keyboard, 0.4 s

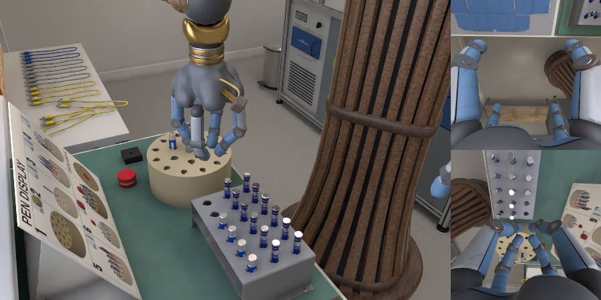R -29 432 659, 0 100 1, -96 0 26, 23, tips 0 -22 179, 21 0 179, 0 21 178, -21 0 179. L 396 334 382, 0 100 0, -95 0 32, 195, tips 0 110 179, 110 0 179, 0 -110 179, -110 0 179. Camera 1482, 1 56 83, 100 -1 0

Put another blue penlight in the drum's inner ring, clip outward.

R> d28 f56 s57 e11 L> d1 f1 s1
